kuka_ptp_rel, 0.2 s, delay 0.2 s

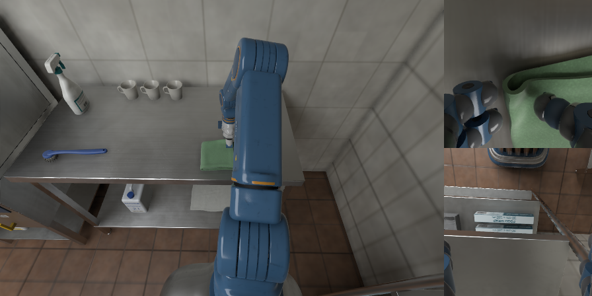R joints -42 35 -15 115 -14 42 -50, 379 11 1101, 0 0 -100, 0 100 0, 115, tips 0 -72 116, 15 70 117, -15 70 117. L joints 83 35 -14 92 16 34 -15, 0 664 945, 0 0 -100, 0 -100 0, 28, tips 0 25 113, 15 -26 116, -15 -25 116. Torso joints 305. Camera -21 76 1633, -1 62 -79, 100 1 0

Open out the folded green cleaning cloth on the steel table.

L: PTP_REL {A1 -0.01, A2 0.03, A3 0.01, A4 0.02, A5 0.01, A6 -0.05, A7 0.00}
L: GRIP(36.0)
L: SET_thumb({thumb_x 0.0, thumb_y 3.6, thumb_z 1.5})
L: SET_index({index_x 0.0, index_y -2.6, index_z 1.1})
L: SET_middle({middle_x 0.0, middle_y -2.9, middle_z 1.2})
